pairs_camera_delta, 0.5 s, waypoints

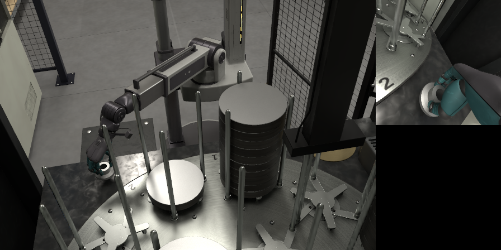R -319 168 1477, 6 74 67, -65 54 -53, 37, tips 16 19 122, 22 68 123, 4 73 123, -12 66 120, -27 66 108. Camera 1151, -7 -74 -67

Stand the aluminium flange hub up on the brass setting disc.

position x=+3 y=-13 z=-6 rotation rx=+0.0 ry=-0.3 rz=-0.4 grip=-15 thumb thumb_x=+0 thumb_y=+22 thumb_z=-6 index index_x=-1 index_y=-12 index_z=-2 middle middle_x=+1 middle_y=-10 middle_z=-3 ring ring_x=+1 ring_y=-5 ring_z=-1 little little_x=+0 little_y=+0 little_z=+0
